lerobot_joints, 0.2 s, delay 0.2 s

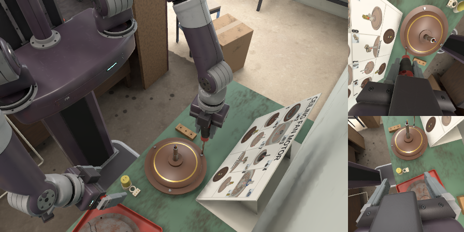R joints 21 19 47 96 54 43 -156, 373 -179 205, 4 57 -82, 100 -7 0, 94. L joints -9 31 32 83 0 34 -69, 476 122 204, 0 0 -100, -98 -20 0, 34. Torso joints 853. Base. Camera 679 -282 865, -38 47 -80, 78 63 0
{"right_j1.pos": 21.2, "right_j2.pos": 19.3, "right_j3.pos": 47.2, "right_j4.pos": 96.3, "right_j5.pos": 53.7, "right_j6.pos": 43.0, "right_j7.pos": -155.6, "right_grip.pos": 100, "left_j1.pos": -9.2, "left_j2.pos": 31.2, "left_j3.pos": 31.6, "left_j4.pos": 83.3, "left_j5.pos": 0.0, "left_j6.pos": 33.9, "left_j7.pos": -69.3, "left_grip.pos": 36, "t1.pos": 852.8, "forward.pos": 0.0, "left.pos": 0.0, "turn_left.pos": 0.0}

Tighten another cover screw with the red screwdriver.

{"right_j1.pos": 21.2, "right_j2.pos": 19.4, "right_j3.pos": 47.2, "right_j4.pos": 96.3, "right_j5.pos": 53.7, "right_j6.pos": 43.0, "right_j7.pos": -155.6, "right_grip.pos": 100, "left_j1.pos": -9.0, "left_j2.pos": 31.5, "left_j3.pos": 31.4, "left_j4.pos": 83.0, "left_j5.pos": 0.0, "left_j6.pos": 34.2, "left_j7.pos": -32.9, "left_grip.pos": 25, "t1.pos": 852.8, "forward.pos": 0.0, "left.pos": 0.1, "turn_left.pos": 0.0}
